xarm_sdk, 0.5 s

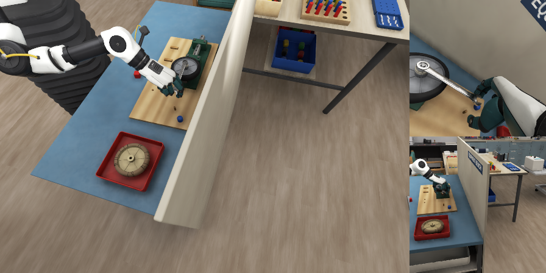R 470 -566 110, 6 -4 -100, 81 -59 7, 48, tips 15 15 124, 24 78 125, 6 78 125, -10 40 66, -21 39 60. Base. Camera 465 -1047 647, 12 44 -89, 96 -29 -2
arm.set_servo_cartesian([470.2, -566.2, 109.9, 175.9, 0.0, 54.1])
arm.set_gripper_position(421)
arm.move_thumb(15.3, 15.2, 123.9)
arm.move_index(23.7, 77.7, 125.2)
arm.move_middle(6.3, 77.9, 125.0)
arm.move_ring(-9.7, 39.9, 66.0)
arm.move_little(-21.4, 39.1, 59.6)
base.move(0.0, 0.0, 0.0)

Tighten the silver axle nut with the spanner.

arm.set_servo_cartesian([463.7, -560.7, 107.5, 176.5, 0.0, 51.7])
arm.set_gripper_position(357)
arm.move_thumb(15.3, 15.4, 123.9)
arm.move_index(22.7, 70.7, 125.1)
arm.move_middle(6.4, 70.7, 123.5)
arm.move_ring(-9.8, 39.8, 66.0)
arm.move_little(-21.2, 39.2, 60.0)
base.move(0.0, -0.1, 0.0)
